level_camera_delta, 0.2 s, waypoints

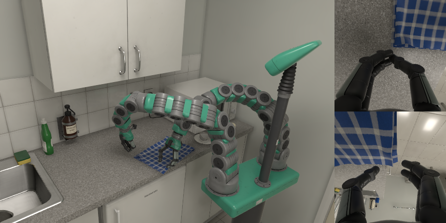R 26 820 1167, -37 88 -32, 75 8 -65, 48, tips 0 -33 146, 12 33 147, -12 32 147. L -179 802 1263, 15 97 21, 77 2 -64, 0, tips 0 5 144, 12 -2 146, -12 -2 146. Camera 870, 2 40 92, 100 -5 0

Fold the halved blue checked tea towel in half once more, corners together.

R500491499500500500501t500500499i500500500m500500500 L500500500t500497499i500503499m500503499
